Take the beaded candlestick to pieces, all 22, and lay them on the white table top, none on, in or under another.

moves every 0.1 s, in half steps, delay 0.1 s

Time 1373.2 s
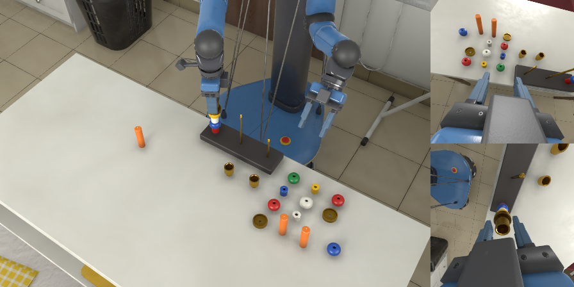C551 R483766501501600501478501402045e485712580 L551766474460570441417500556054e569755582

R500498500500560500500
R502500501500560500500
R500498500500560500500
R500500500502560501500
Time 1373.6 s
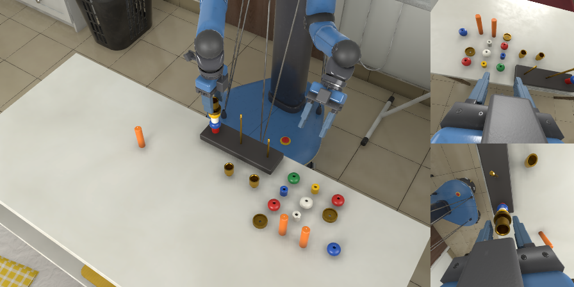C551 R483766501501600501436501423045e485713581 L551766474460570441417500556054e569755582

R500498500502560501500
R500498500500558500500
R500500500500558500500
R500500500500560500500
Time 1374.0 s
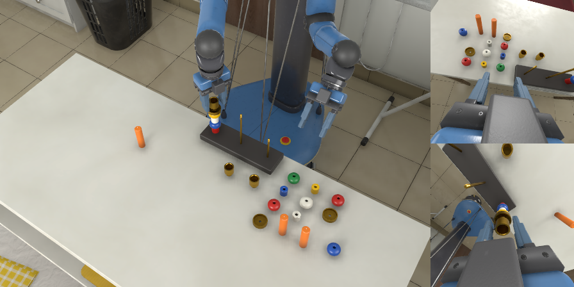C551 R483765501501600501409501459045e485712580 L551766474460570441417500556054e569755582

R500500500500560500500
R499500502500560500500
R499500502500560500500
R500498500502560501500
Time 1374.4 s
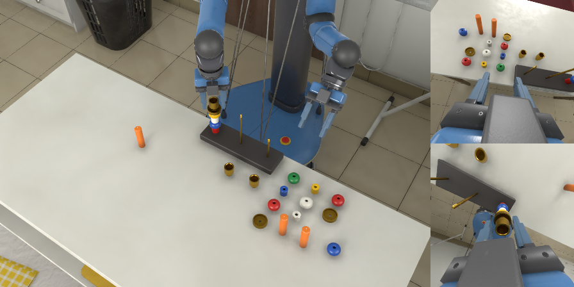C551 R483766501501600500400501505045e485713581 L551766474460570441417500556054e569755582

R500498500502560501500
R500498500499558502500
R500500500499544502500
R502500501500520500500
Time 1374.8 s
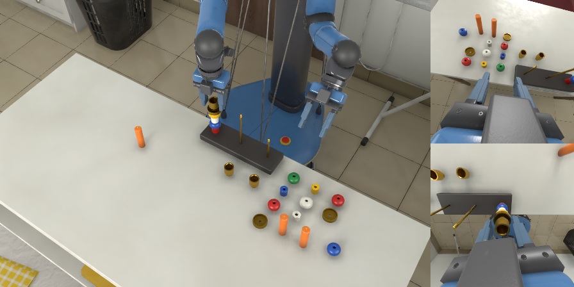C551 R483765501500600500412500548045e485713581 L551766474460570441417500556054e569755582

hold
R500500500
R501500498500500500500
hold
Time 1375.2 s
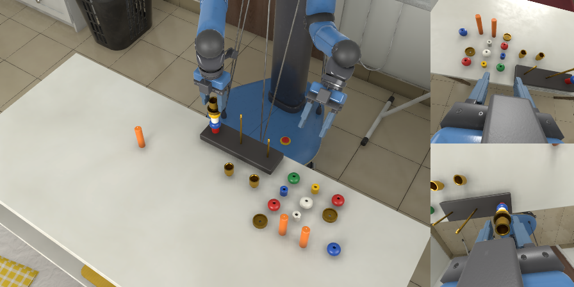C551 R483766501501600500415500552045e485712580 L551766474460570441417500556054e569755582

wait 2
R499498502500500500495
hold
R500500500
hold
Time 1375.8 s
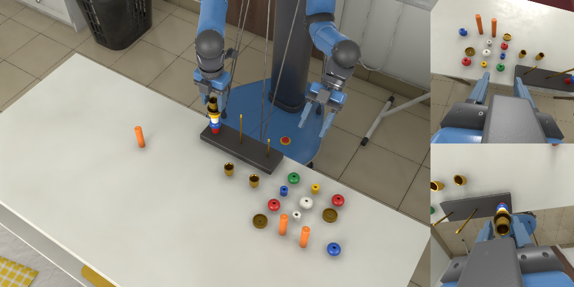C551 R483766501501600500415500552044e485712580 L551766474460570441417500556054e569755582

R500500500500500500505
R500498500500500500505
R500498500500500500505
R500500500500500500505
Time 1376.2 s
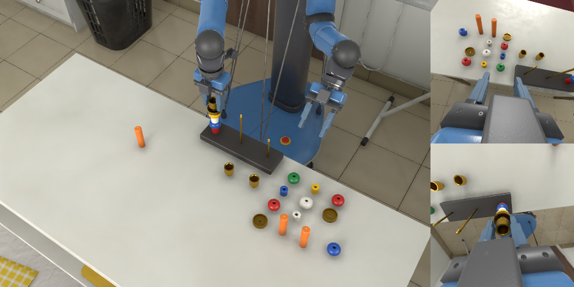C551 R483765501501600500415500552034e485712580 L551766474460570441417500556054e569755582

R500500500500500500505
R502500501500500500505
hold
hold
R502500501500500500505
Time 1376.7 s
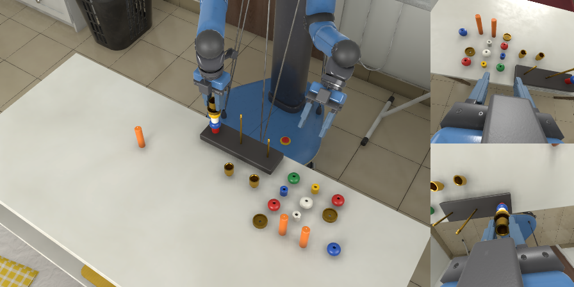C551 R483765501500600501415500552029e485712580 L551766474460570441417500556054e569755582

hold
hold
R500500500
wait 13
R500500500498482499500
R500498500498450499500
R502498501500430500500
R502498501500424500500
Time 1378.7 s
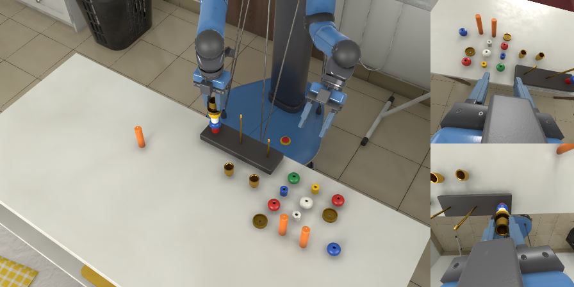C551 R483765501500600500404500529029e485712580 L551766474460570441417500556054e569755582

R502498501499422497500
R502498501499422497500
R502498501501424498500
R502500501501424498500
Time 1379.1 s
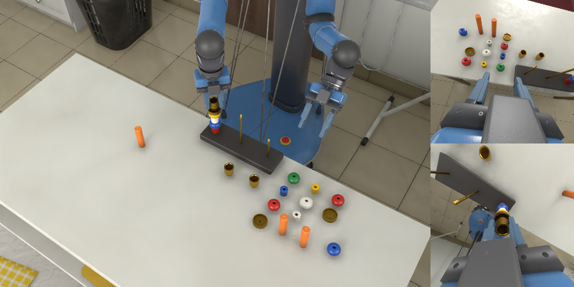C551 R483765501500600501405501470029e485712580 L551766474460570441417500556054e569755582

R502500501499422497500
R500498500499422497500
R500500500501422498500
R500500500501424498500
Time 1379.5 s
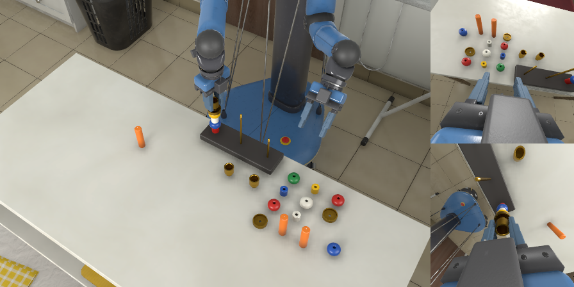C551 R483765501500600501438501422029e485712580 L551766474460570441417500556054e569755582

R502500501501424498500
R502500501501422498500
R500500500501422498500
R500500500501424498500
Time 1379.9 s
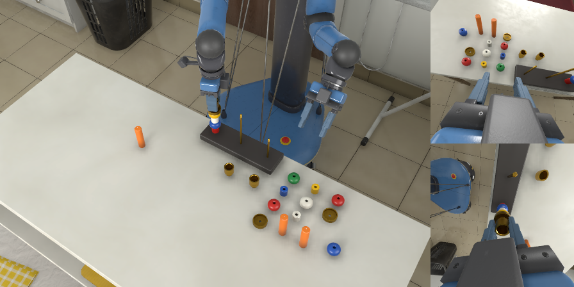C551 R483765501500600501493501400029e485712580 L551766474460570441417500556054e569755582

R500500500501424498500
R500500500501422498500
R500500500501422498500
R500500500501422498500
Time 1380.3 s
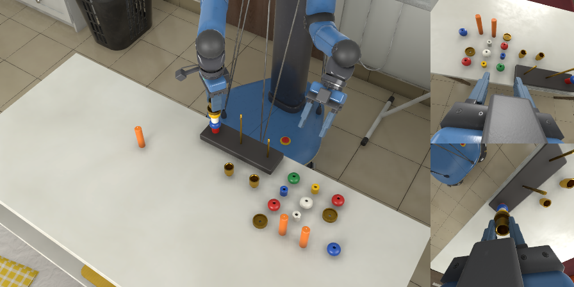C551 R483765501500600501550501414029e485712580 L551766474460570441417500556054e569755582

R500500500500424500500
R500500500500442500500
R500500500500472500500
hold
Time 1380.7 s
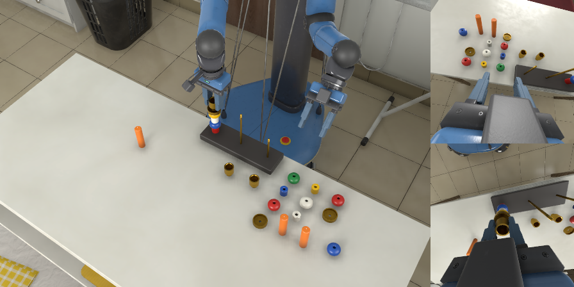C551 R483765501500600501585501447029e485712580 L551766474460570441417500556054e569755582

hold
hold
R500498500
hold
R500496500
hold
R500500500
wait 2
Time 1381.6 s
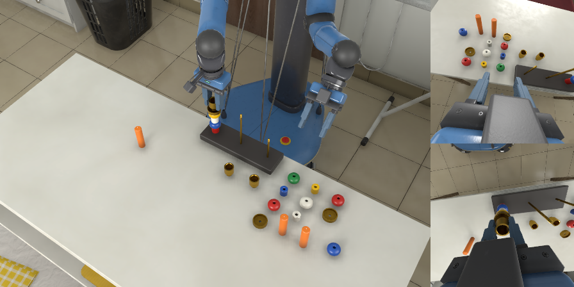C551 R483765501500600501585501448029e485712580 L551766474460570441417500556054e569755582

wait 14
R500500500500500500516
hold
hold
hold
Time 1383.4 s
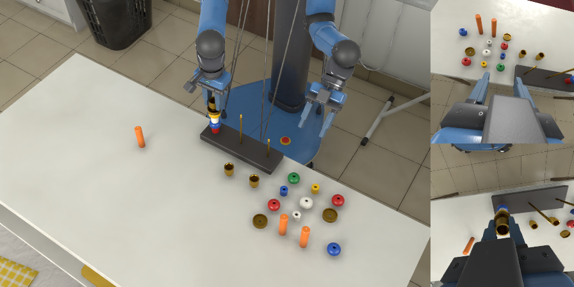C551 R483765501500600501585501448042e485712580 L551766474460570441417500556054e569755582

hold
hold
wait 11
R500498500500506500500
R500498500500528500500
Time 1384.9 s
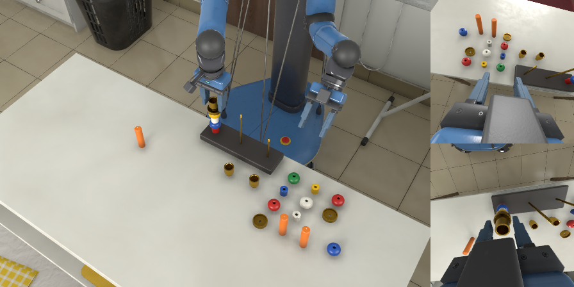C551 R483765501500600501584501446045e485712580 L551766474460570441417500556054e569755582

R500500500500550500500
R499500502500558500500
R499500502500560500500
R500500500500560500500
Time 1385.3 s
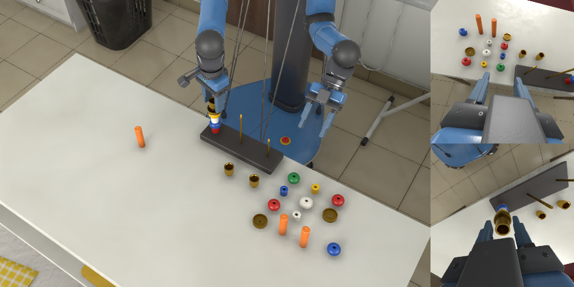C551 R483765501500600501555501416045e485712580 L551766474460570441417500556054e569755582

R500498500502560501500
R500498500502560501500
R502500501500560500500
R502500501500558500500
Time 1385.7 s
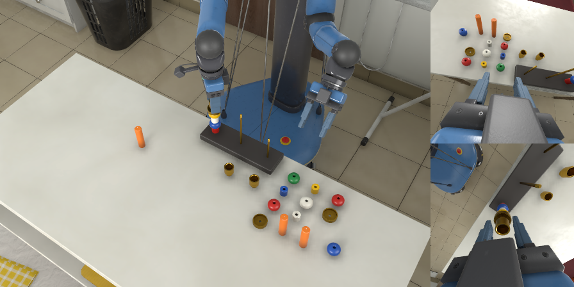C551 R483765501501600502511501401045e485712580 L551766474460570441417500556054e569755582

R500500500500558500500
R500500500500560500500
R499500502502560501500
R500498500502560501500
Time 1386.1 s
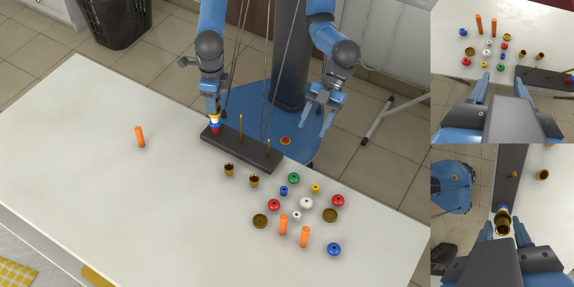C551 R483765501501600502465502406045e485712580 L551766474460570441417500556054e569755582

R500498500499560502500
R500500500499560502500
R500500500500558500500
R500498500500558500500
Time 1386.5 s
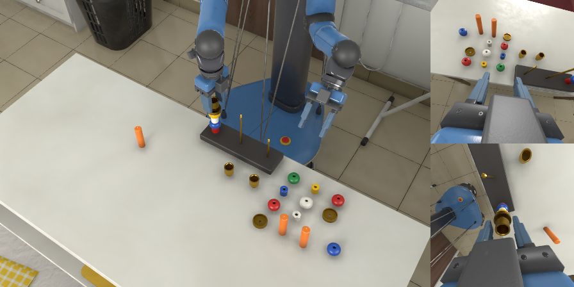C551 R483765501501600501427501431045e485712580 L551766474460570441417500556054e569755582

R500500500500560500500
R500500500500560500500
R500500500500560500500
R500498500500560500500
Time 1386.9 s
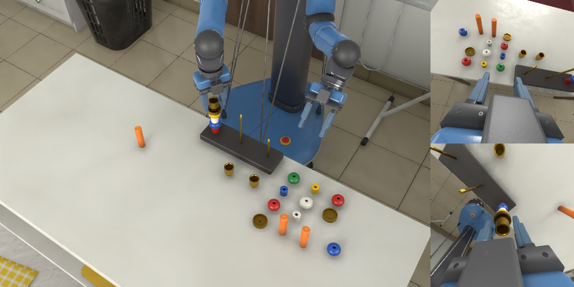C551 R483765501501600501404501472045e485712580 L551766474460570441417500556054e569755582

R500498500500560500500
R502500501500560500500
R502500501502558501500
R500500500502558501500
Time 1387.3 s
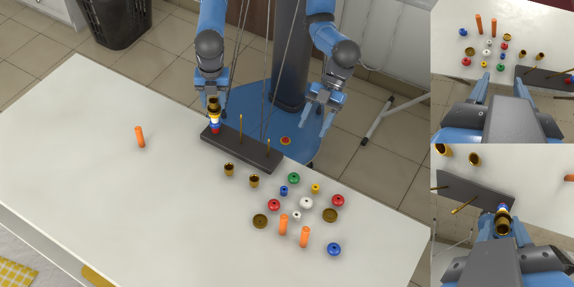C551 R483765501501600501402501518045e485712580 L551766474460570441417500556054e569755582

R500498500500560500500
R499500502500554500500
R499500502500532500500
hold
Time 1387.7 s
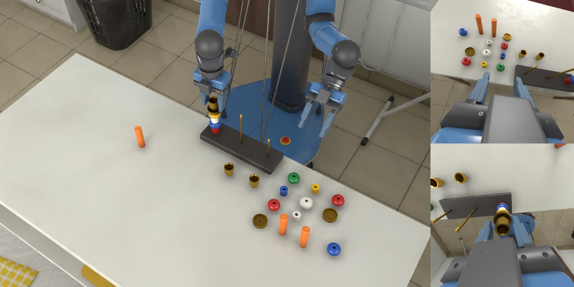C551 R483765501501600500415501552045e485713581 L551766474460570441417500556054e569755582

R500498500
hold
hold
R500500500
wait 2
R500498500500500500495
hold
R500500500
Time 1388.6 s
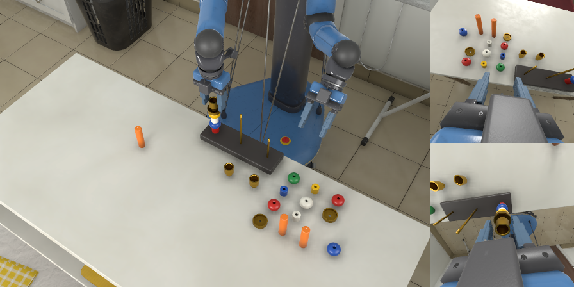C551 R483765501501600500415501552045e485712580 L551766474460570441417500556054e569755582

hold
R500500500500500500495
hold
R500498500500500500495
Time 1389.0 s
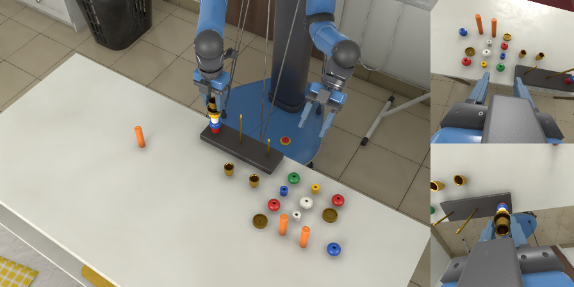C551 R483765501501600500415501552035e485712580 L551766474460570441417500556054e569755582

hold
R499500502500500500495
hold
hold
hold
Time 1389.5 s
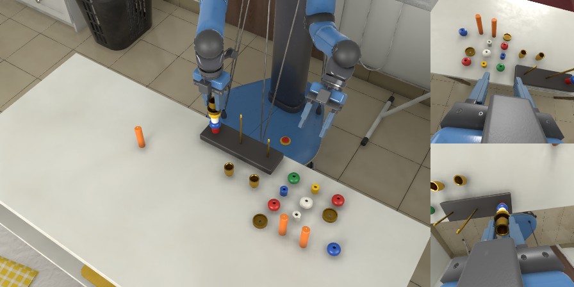C551 R483765501501600500415501552029e485712580 L551766474460570441417500556054e569755582

hold
R502500501500500500505
hold
hold
hold
R500500500
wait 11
R500500500500492500500
R500500500498464499500
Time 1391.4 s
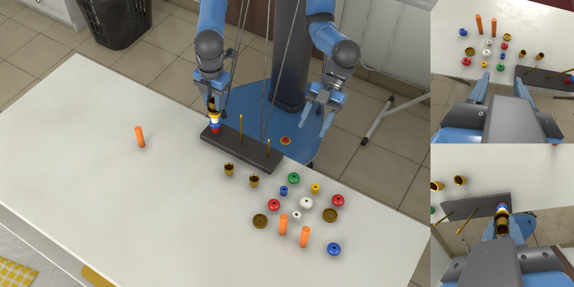C551 R483765501501600501413501550029e485712580 L551766474460570441417500556054e569755582

R500500500498436499500
R502500501498424499500
R502500501498422499500
R502500501499424497500
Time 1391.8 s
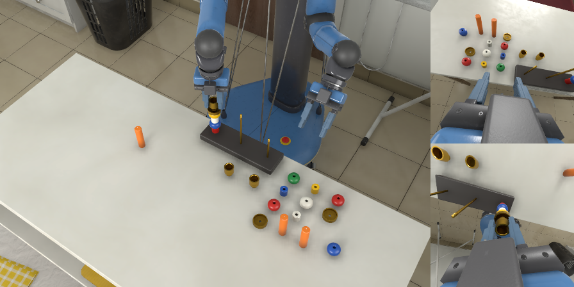C551 R483765501501600501400501498029e485712580 L551766474460570441417500556054e569755582

R502500501501424498500
R500500500501422498500
R500498500499422497500
R500498500499424497500
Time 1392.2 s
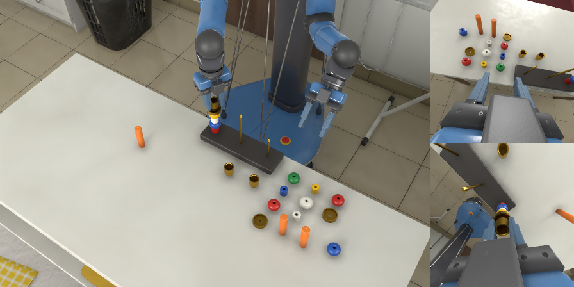C551 R483765501501600501418501442029e485712580 L551766474460570441417500556054e569755582

R500498500501424498500
R502500501501422498500
R502500501501422498500
R502500501501422498500
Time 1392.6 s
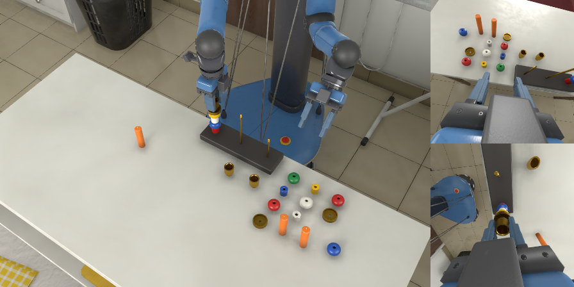C551 R483765501500600501465501406029e485712580 L551766474460570441417500556054e569755582

R500498500501424498500
R499498502501424498500
R499500502501422498500
R499498502501422498500
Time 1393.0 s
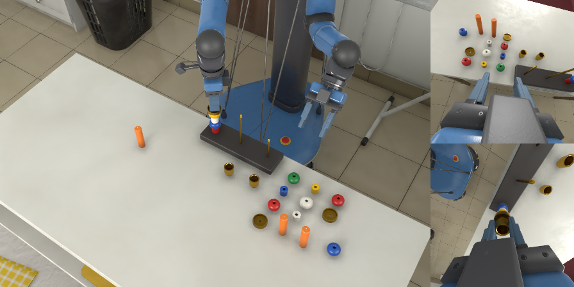C551 R483765501500600501524501403029e485712580 L551766474460570441417500556054e569755582

R500500500501422498500
R499498502501422498500
R499498502500424500500
R499498502500432500500
